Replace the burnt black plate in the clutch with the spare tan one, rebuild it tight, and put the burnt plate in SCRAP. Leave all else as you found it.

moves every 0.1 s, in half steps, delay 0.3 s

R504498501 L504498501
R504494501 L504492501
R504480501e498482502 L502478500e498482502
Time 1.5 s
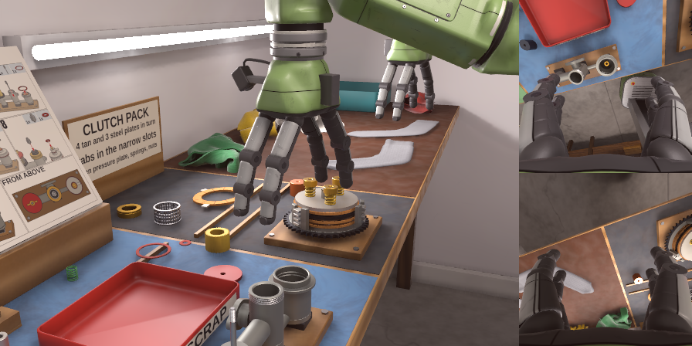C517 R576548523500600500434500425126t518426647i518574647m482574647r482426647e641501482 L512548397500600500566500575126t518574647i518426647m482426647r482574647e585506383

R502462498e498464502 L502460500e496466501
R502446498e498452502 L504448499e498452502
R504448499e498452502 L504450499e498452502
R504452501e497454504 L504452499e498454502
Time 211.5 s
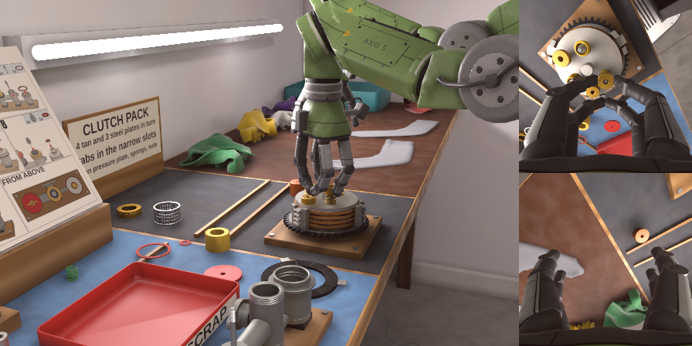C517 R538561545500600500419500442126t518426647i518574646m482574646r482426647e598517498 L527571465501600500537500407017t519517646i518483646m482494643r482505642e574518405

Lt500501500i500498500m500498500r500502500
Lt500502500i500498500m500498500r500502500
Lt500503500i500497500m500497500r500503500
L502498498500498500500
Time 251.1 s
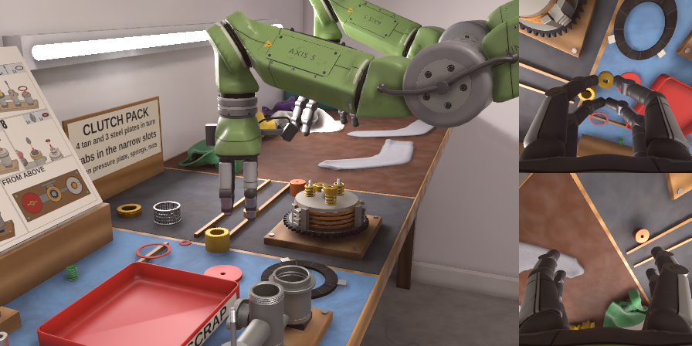C517 R538561545500600500419500442126t518426647i518574646m482574646r482426647e598517498 L493572450500600500501500400018t518517646i518483646m482493643r482506642e558520409

L531486523500464500500
L538492528500464500500
L540498530500464500500
L540500532500462500500
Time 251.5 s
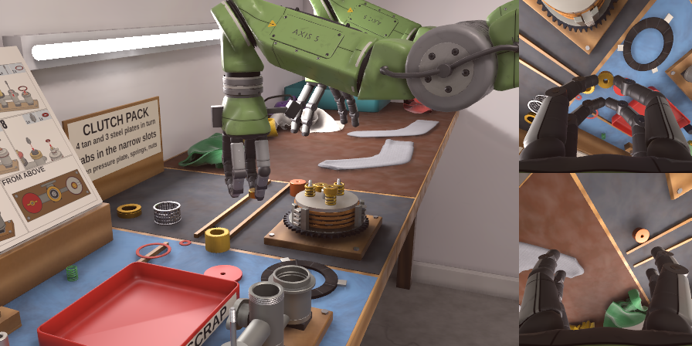C517 R538561545500600500419500442126t518426647i518574646m482574646r482426647e598517498 L496566452500600500528500404018t518517646i518483646m482493643r482506642e559515410

L540500532500462500500
L542500530500464498500
L542498530502464498500
L540498530502464500500
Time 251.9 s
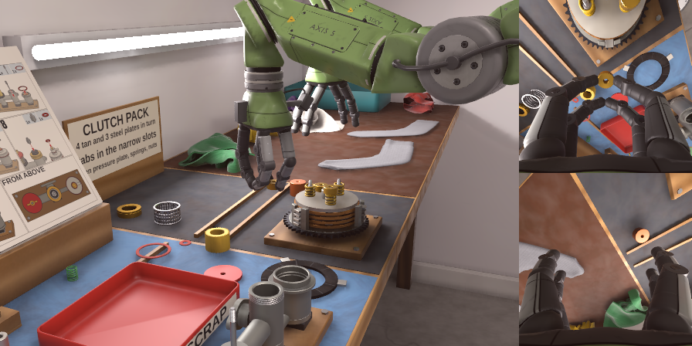C517 R539561545500600500419500442126t518426647i518574646m482574646r482426647e598517498 L504566459500600500552500415018t518517646i518483646m482493643r482506642e563513410

L538500528500466500500
L536498527500468500500
L533498523502470500500
L529498520502474500500
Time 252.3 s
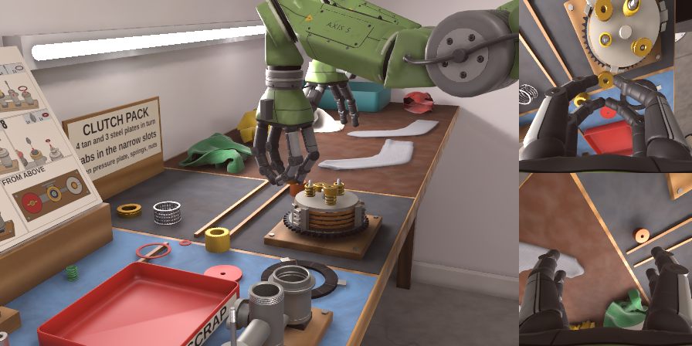C517 R538561545500600500419500442126t518426647i518574646m482574646r482426647e598517498 L512566466500600500573500431018t518517646i518483646m482493643r482506642e566512411

L526500518500478498500
L522500515500482498500t500489496i500513496
L515502510502486500500
L511506506502490500500
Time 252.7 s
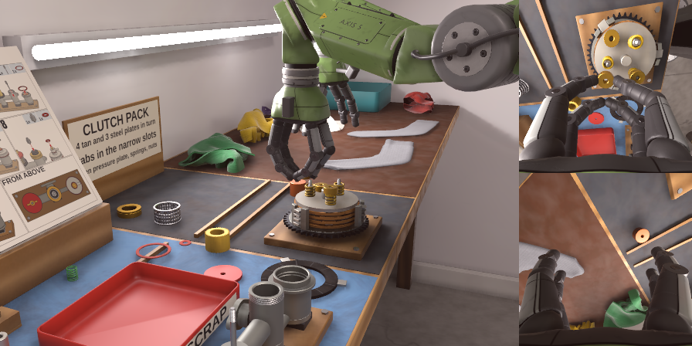C517 R538561545500600500419500442126t518426647i518574646m482574646r482426647e598517498 L519566471500600500585500448018t518517646i518483646m482493643r482506642e568510412

Le497518504
L504502499t500491496i500515495
L500500500
hold
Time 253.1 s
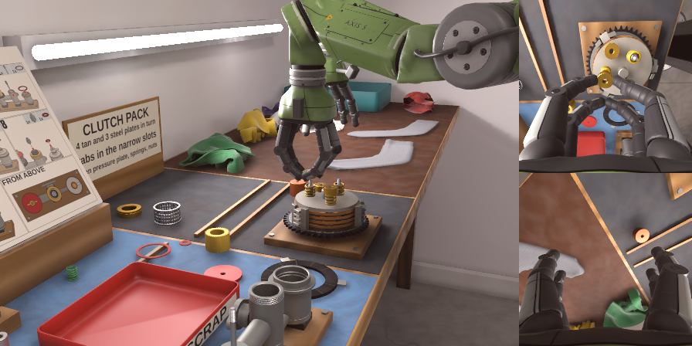C517 R538561545500600500419500442126t518426647i518574646m482574646r482426647e598517498 L521567473500600500590500456018t518516646i518482646m482493643r482506642e569510412

hold
hold
hold
L503500496
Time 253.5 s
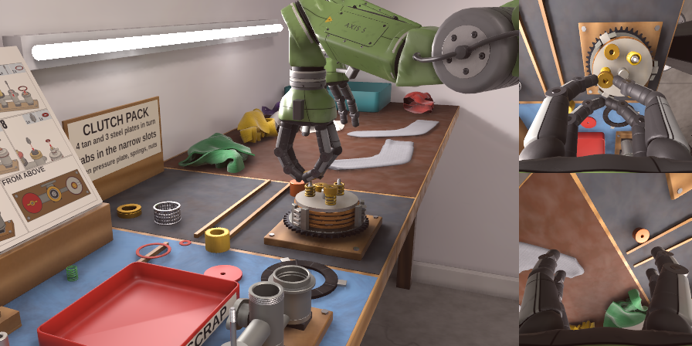C517 R538561545500600500419500442126t518426647i518574646m482574646r482426647e598517498 L521567474500600501590500456018t518517646i518483646m482493643r482506642e569511413

L503506496
L502510498
L502508498
L500506500500508500500
L495504503500548500500
L491502507500592500500
